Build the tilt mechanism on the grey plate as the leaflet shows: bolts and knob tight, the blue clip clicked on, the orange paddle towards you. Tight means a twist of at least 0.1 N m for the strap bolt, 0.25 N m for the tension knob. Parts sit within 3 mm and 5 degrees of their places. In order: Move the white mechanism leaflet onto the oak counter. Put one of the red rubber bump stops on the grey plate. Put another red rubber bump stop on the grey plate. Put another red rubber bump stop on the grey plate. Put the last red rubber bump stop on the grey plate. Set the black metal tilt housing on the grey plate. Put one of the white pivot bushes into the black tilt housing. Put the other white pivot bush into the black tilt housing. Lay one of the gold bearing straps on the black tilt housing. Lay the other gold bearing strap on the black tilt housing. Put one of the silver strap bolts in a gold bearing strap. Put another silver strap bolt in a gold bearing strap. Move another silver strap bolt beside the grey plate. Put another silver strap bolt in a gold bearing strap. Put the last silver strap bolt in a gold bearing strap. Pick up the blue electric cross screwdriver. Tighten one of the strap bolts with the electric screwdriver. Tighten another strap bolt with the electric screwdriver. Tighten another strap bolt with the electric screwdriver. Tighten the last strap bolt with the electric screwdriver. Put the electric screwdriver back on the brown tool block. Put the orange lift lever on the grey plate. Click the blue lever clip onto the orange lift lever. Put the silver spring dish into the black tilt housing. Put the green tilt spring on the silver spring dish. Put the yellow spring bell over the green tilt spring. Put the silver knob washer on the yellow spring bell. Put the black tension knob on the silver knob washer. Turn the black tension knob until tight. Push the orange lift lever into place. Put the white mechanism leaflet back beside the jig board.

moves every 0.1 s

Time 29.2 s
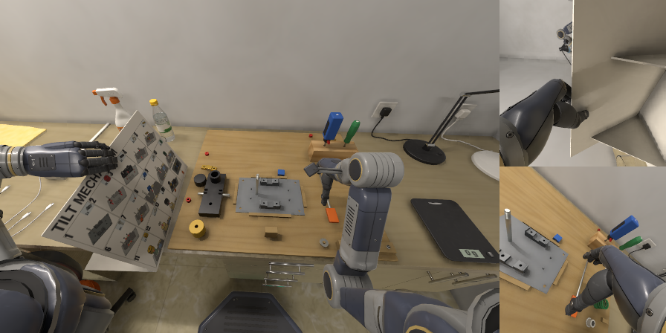C548 R557615334500600500505500600096t515488623i521606624m504606625r487607622l472604602e560629269 L408587330530565570405522521000t514457623i518444624m503447624r488450620l472447609e393608254 E503548

L480507500500500492500e493493490
L483506500499500493500e493493491
L486505499499500494500e494493492
L488505499500500494500e497496496
L489505499500499495500e499499499
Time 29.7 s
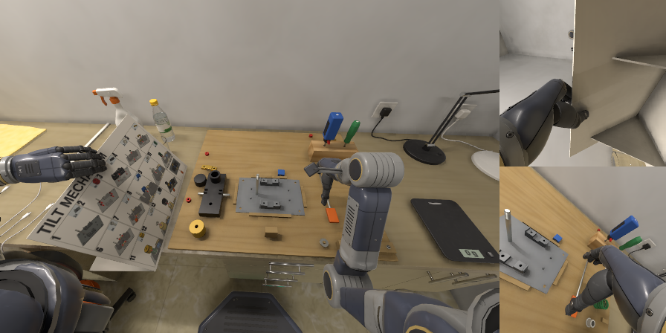C548 R557615334500600500505500600096t515488623i521606624m504606625r487607622l472604602e560629269 L399591330539561569409535521000t514457623i518445624m503447624r488450620l472447609e390605250 E503548

L492505499500499496500e500500501
L494503499500500497500
hold
hold
hold
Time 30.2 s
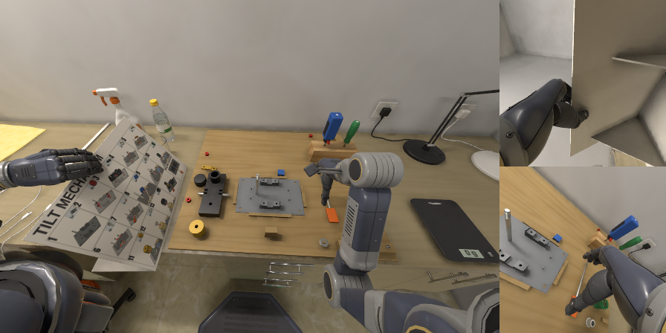C548 R557615334500600500505500600096t515488623i521606624m504606625r487607622l472604602e560629269 L396593330542559569410539520000t514457623i518445624m503447624r488450620l472447609e390605250 E503548

hold
L500500500t500485494i502511496m501505498r500501499
Lt500501500i500501500m500501500r500501500
Lt500502500i499499500m500499500r500499500l500498500
Lt500503500i499498500m500497500r500497500l500497500
Lt500503500i499497500m500496500r500496500l500495500
Lt500509500i500491500m500491500r500491500l500488500
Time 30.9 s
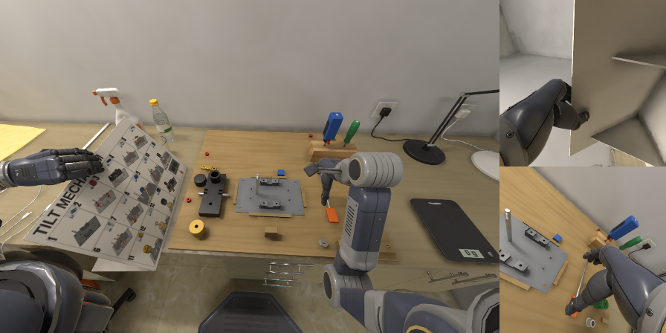C548 R557615334500600500505500600096t515488623i521606624m504606625r487607622l472604602e560629269 L396593331542559569410539520003t514461624i518441625m503444625r487447621l472444609e390605250 E503548

Lt500518501i501482500m500487500r500482501l499483500
Lt500522501i502478501m500483500r500479501l500480500
Li503487500m501485500l501486500
Lt501509500i502496500m501489500r500489500l501491500
hold
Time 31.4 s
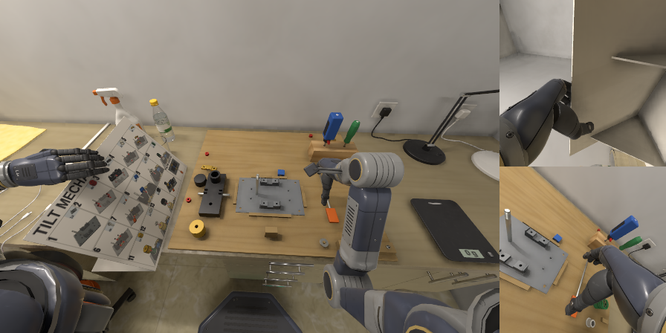C548 R557615334500600500505500600096t515488623i521606624m504606625r487607622l472604602e560629269 L396593331542559569410539520048t514484625i520420625m504423625r487423622l472420610e390605250 E503548

Li501501500
Lt500501500
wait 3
L499496499
L497492499
L494486499
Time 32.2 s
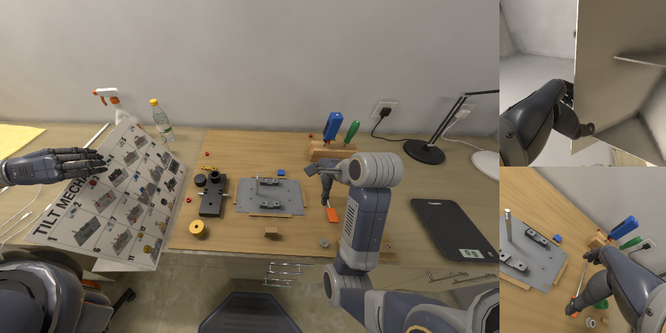C548 R557615334500600500505500600096t515488623i521606624m504606625r487607622l472604602e560629269 L395592331542559569410539520050t515486625i521421625m504420625r487420622l472419610e389604250 E503548

L490479499
L489472500
L490467500e487477507
L494468499e488478505
L498474499500500500500
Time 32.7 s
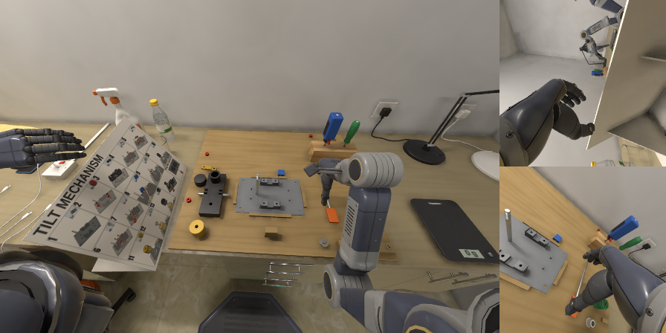C548 R557615334500600500505500600096t515488623i521606624m504606625r487607622l472604602e560629269 L390577331542559569410539520050t515486625i521421625m504420625r487420622l472419610e384594253 E503548

L501483499
hold
L501498499
hold
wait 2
L502498498499500500500
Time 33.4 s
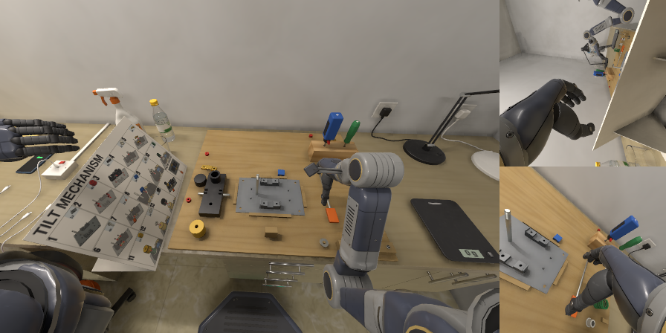C548 R557615334500600500505500600096t515488623i521606624m504606625r487607622l472604602e560629269 L390573331542559569410540520050t515486625i521421625m504420625r487420622l472419610e383592254 E503548

L504497497496499501500
L506496496493499502500
L508496495491498502500
L510495494489497502500
L512493493487495502500e498496501
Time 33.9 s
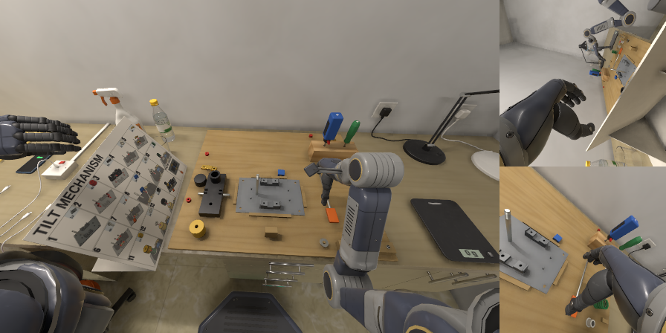C548 R557615334500600500505500600096t515488623i521606624m504606625r487607622l472604602e560629269 L392572329538569561409539512050t515486625i521421625m504420625r487420622l472419610e381589253 E503548

L514492492485494503500e498495502
L515492491483493504500e497492500
L516492490482490504500e496491499
L518492489481488504500e496491499
L519493488480486505500e496490499
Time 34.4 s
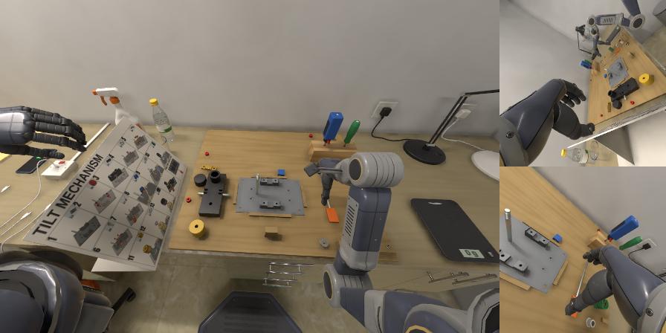C548 R557615334500600500505500600096t515488623i521606624m504606625r487607622l472604602e560629269 L400569324524588540407533484050t515486625i521421625m504420625r487420622l472419610e380585253 E503548

L520493488481484505500e496488498
L520494487482482505500e496488497
L521495487483480505500e497490500
L522496488484478504500e497489500
L522497488486477504500e496486497
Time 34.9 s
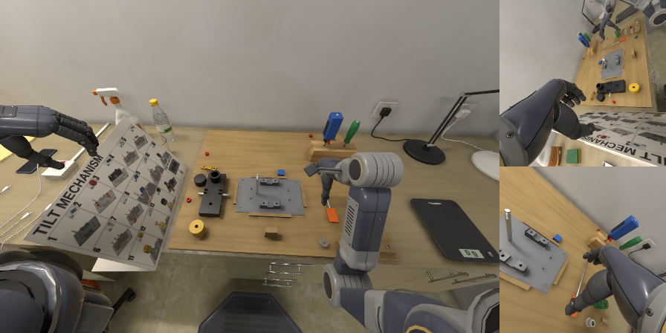C548 R557615334500600500505500600096t515488623i521606624m504606625r487607622l472604602e560629269 L410567317505599513418512445050t515486625i521421625m504420625r487420622l472419610e378579252 E503548

L521498489488476504500e496487496
L521499489490475503500e497489499
L520501490493475502500e498490499
L519502491495475502500e498490499
L517502492497476501500
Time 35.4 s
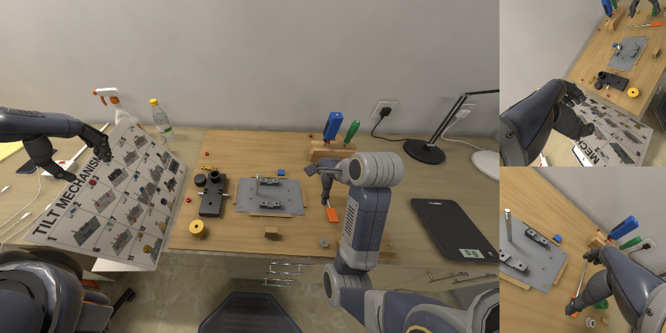C548 R557615334500600500505500600096t515488623i521606624m504606625r487607622l472604602e560629269 L420567311498600497451496413050t515486625i521421625m504420625r487420622l472419610e376572251 E503548

L516503493498478501500
L514504493500479500500
L513504494501481500500e498493499
L511504495502484500500e499494501
L510504496502486499500
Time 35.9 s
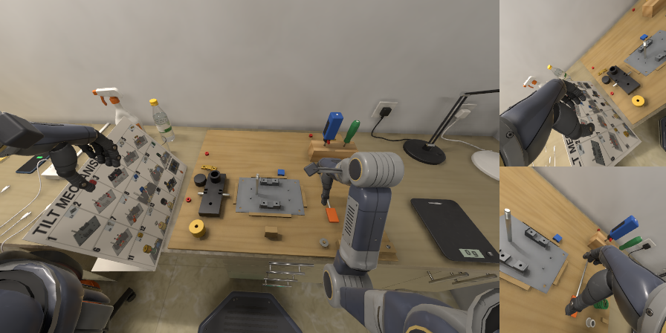C548 R557615334500600500505500600096t515488623i521606624m504606625r487607622l472604602e560629269 L427570308498600496487496401050t515486625i521421625m504420625r487420622l472419610e375567250 E503548

L508503496503488499500
L506502497503490499500
L505502497502493499500
L504501498501495500500
L502500499
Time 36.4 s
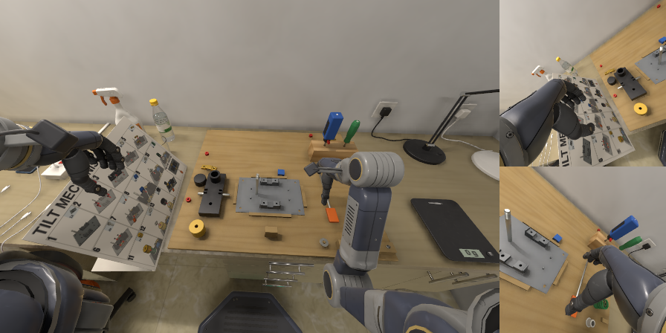C548 R557615334500600500505500600096t515488623i521606624m504606625r487607622l472604602e560629269 L430571307500600500504500400050t515486625i521421625m504420625r487420622l472419610e375564249 E503548

hold
hold
hold
Rm500497500
Ri498500500m500480498r500487501l500497502
Ri496500500m500453483r500460494l502476507
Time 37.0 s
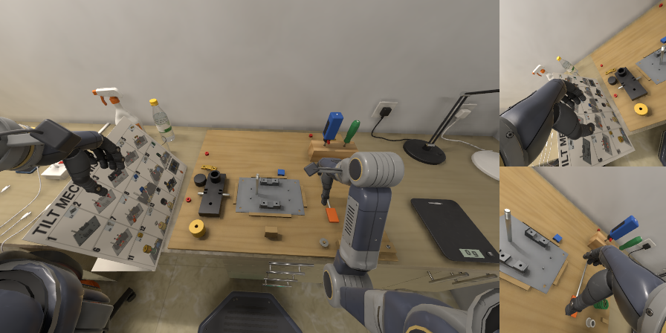C548 R557615334500600500505500600096t515488623i520606624m504592624r487598622l472602604e560629269 L430571307500600500504500400050t515486625i521421625m504420625r487420622l472419610e375564249 E503548

Ri495500500m502445459r502439468l506444494
Rm503461454r503450451l507440465
Ri498500500m502485468r502477453l504463454
Rr501496475l501492467
Rm500500496r500500491l500501486
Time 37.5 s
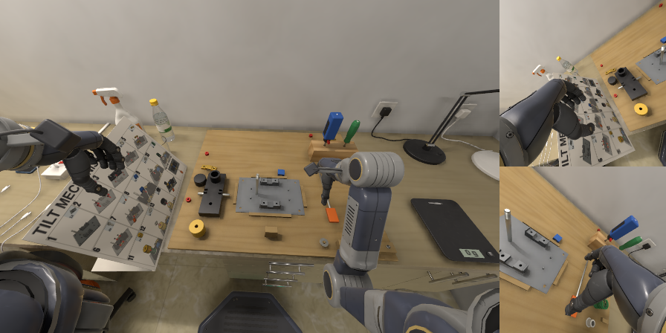C548 R557615334500600500505500600072t515488623i515605624m506543575r490540568l478539564e560629269 L430571307500600500504500400050t515486625i521421625m504420625r487420622l472419610e375564249 E503548

Rt500501500i500498500l501501494
R504501497500498500500t500510501i500490501r500500499l501500497
R510504494500494500500t500513501i500487501
R518507490500489500500t500515501i500485501
R524510486500485500500t500513500i500486500
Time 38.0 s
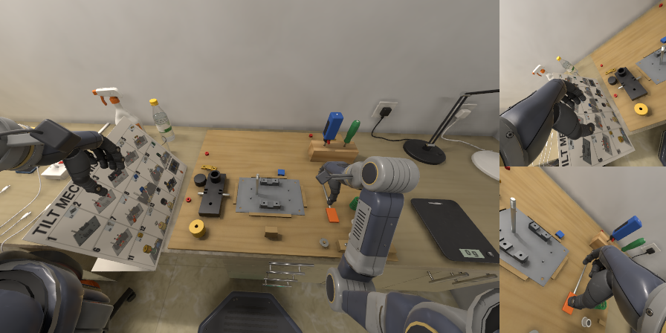C548 R562617331500600499493501600049t515503624i516589625m506544574r490540566l479539560e561630266 L430571307500600500504500400050t515486625i521421625m504420625r487420622l472419610e375564249 E503548

R528512483500482500500t500513500i500487500
R530513482500481500500t500513500i500488500
R530513483500482501500t500512500i500490500
R529512483500482501500t500509500i500495500
R528512484500482500500t500502500i500497500
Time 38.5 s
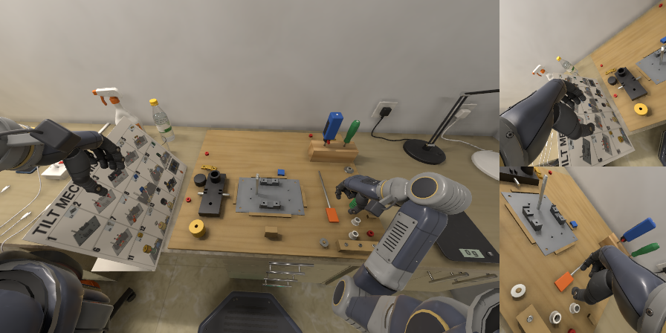C548 R578624322500600500459500591024t515520624i516574625m506544574r490540566l479539560e565631260 L430571307500600500504500400050t515486625i521421625m504420625r487420622l472419610e375564249 E503548

R526511485500483499500t500502500e514498495
R525510485500484499500t500503499i500495499e524497488
R527511485500483500500t500501500i500499500e532496481
R528512484500482500500t500504499i500496499e535494479
R529512483500482500500t499499500i499502500e535492478
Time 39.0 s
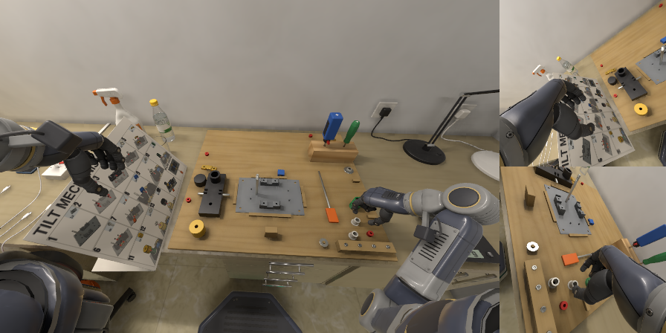C548 R592631314501600500432500573019t515523624i516570625m506544574r490540566l479539560e578630253 L430572307500600500504500400050t515486625i521421625m504420625r487420622l472419610e375565249 E503548

R529513482500483500500t500499500e533490479
R527514483499484500500e528490481
R522514486499486500500i500501501e521491485
R514513491500491500500e512494490
R507510496500496500500e505498494
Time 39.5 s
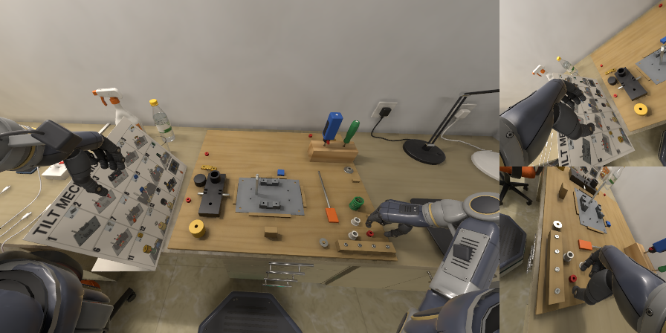C548 R603638308500600500416500555022t515521624i515573626m506544574r490540566l479539560e590625244 L430571307500600500504500400050t515486625i521421625m504420625r487420622l472419610e375564249 E503548

R502504498500499500500e502499497
hold
hold
R500500500 L500500498
R499502500
R497509501e499501496
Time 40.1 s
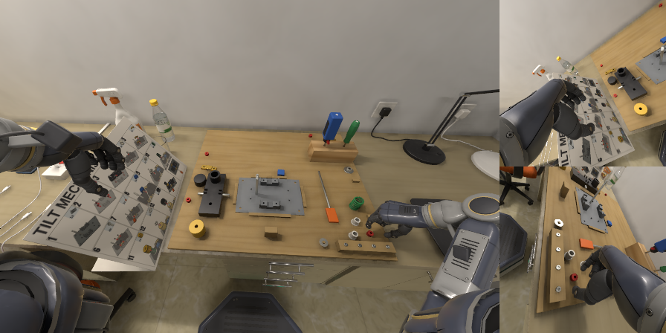C548 R603639308500600500416500554022t515521624i515573626m506544574r490540566l479539560e591625243 L430572307500600500504500400050t515486625i521421625m504420625r487420622l472419610e375565249 E503548

R495515502e499501492
R496515502e500500490
R498512500e501499492
R500507499
hold
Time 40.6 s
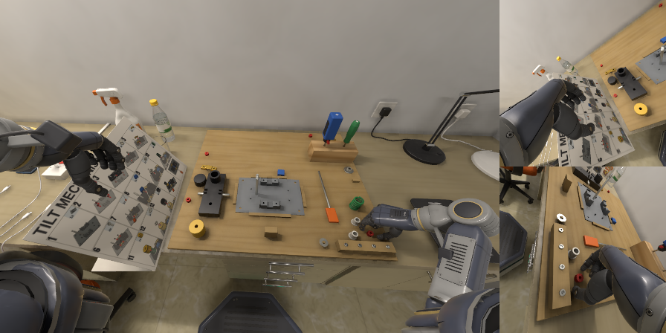C548 R601646309500600500416500554022t515521624i515573626m506544574r490540566l479539560e591626239 L430572307500600500504500400050t515486625i521421625m504420625r487420622l472419610e375564249 E503548

hold
Rt500504501i500494500
hold
Rt500505500i500493499
Rt500506500i500492500
Rt500506500i500494500
